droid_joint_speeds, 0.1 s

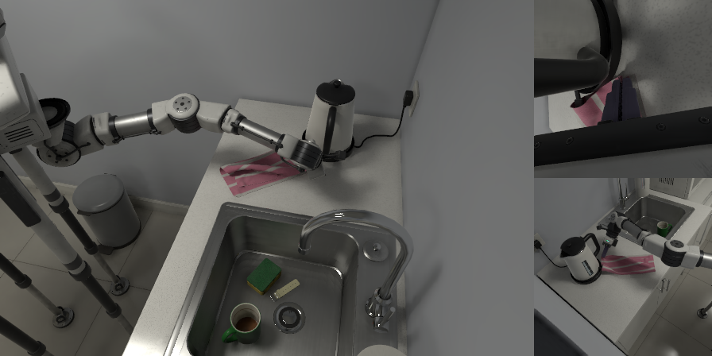R joints 15 99 105 48 -66 -91 -43, 894 -342 940, 53 39 -75, -18 -82 -55, 2. Torso joints 605. Camera 329 -945 1773, 36 57 -74, 84 -54 0

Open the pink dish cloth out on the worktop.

[0.07, -0.03, 0.00, -0.13, 0.00, -0.03, -0.01, 0.86, 0.000]
